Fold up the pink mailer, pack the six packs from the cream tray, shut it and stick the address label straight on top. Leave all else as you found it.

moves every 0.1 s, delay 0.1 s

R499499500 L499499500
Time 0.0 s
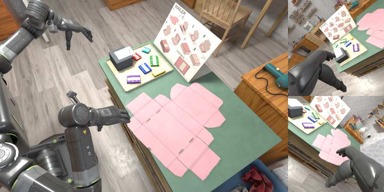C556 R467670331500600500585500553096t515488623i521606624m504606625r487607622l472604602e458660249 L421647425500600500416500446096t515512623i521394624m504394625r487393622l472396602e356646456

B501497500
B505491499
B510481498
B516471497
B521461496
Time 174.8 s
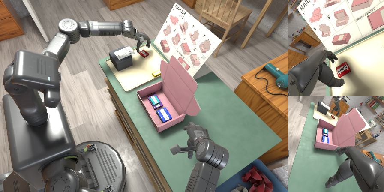C556 R546680313500600500503500600096t515488623i524606624m506606625r490540567l479539560e511646222 L499704481500600500426500433068t515495624i524411625m506411625r490460566l479461559e405643444

L499526499e506508499
L499521500
L499513500
hold
hold
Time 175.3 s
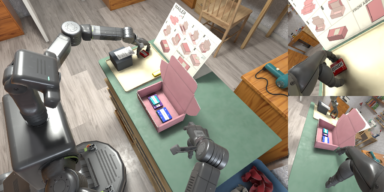C556 R546680313500600500503500600096t515488623i524606624m506606625r490540567l479539560e511646222 L499715481500600500426500433068t515495624i524412625m506412625r490460566l479461559e407647444

L499499499t500498500i500503500m500503500
Lt500492500i500509500m500509500
Lt500488500i500513500m500512500
Lt500489500i500512500m500512500
Lt500489500i500511500m500511500
Lt500490500i500505500m500504500
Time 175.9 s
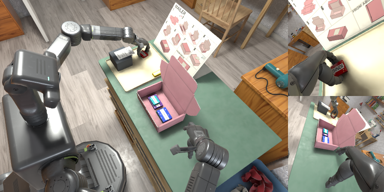C556 R546680313500600500503500600096t515488623i524606624m506606625r490540567l479539560e511646222 L499715481500600500426500433044t515485625i524425625m506425625r490460566l479461559e407647444

Lt500501500i499500500m500499500
Lt500495499i499502499m500501499r500500499l500500499
Lt501490498i499505499m500505498r500500497l500500498
Lt501486498i500507499m500507499l501500497
L500488498t501487498m500506499r500500497
L500469497t501485498i500508499m500508499r500500497l501499497
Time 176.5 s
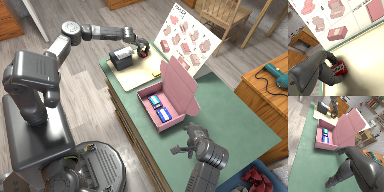C556 R546680313500600500503500600096t515488623i524606624m506606625r490540567l479539560e511646222 L499715481500600500426500433041t515483624i523427625m506427625r490460564l479461558e407647444

L501454487500501500500m500508498r500500497
L500453471500502500500r500500497l500500498
L501462456500503500500r500500497l500500498e493481500
L500477447500503501500e494484499
L499489440500504501500e496488499
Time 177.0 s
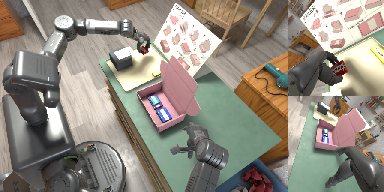C556 R546680313500600500503500600096t515488623i524606624m506606625r490540567l479539560e511646222 L500695468500600500424500435040t515483625i524428625m506428625r490460559l479460554e402639444

L498494436500504500500t501485497r500499498l500499498
L497496432499504500500
L498495430499504500500
L498495431499504501500i499508498r499499499l500499499e516490495
L498495431500504501500e522489493
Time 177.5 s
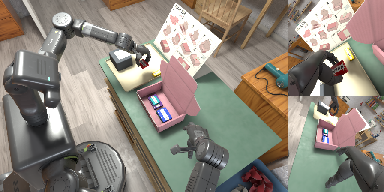C556 R546680313500600500503500600096t515488623i524606624m506606625r490540567l479539560e511646222 L499693434500600500420501440040t515483624i524428625m506427625r491459557l479459551e402635444

L499495432500505500500e526489491
L503497433499505500500r500498499e533491488
L510497436499504500500e540491484
L517498439499504501500e547492478
L526500442500504500500e551495473
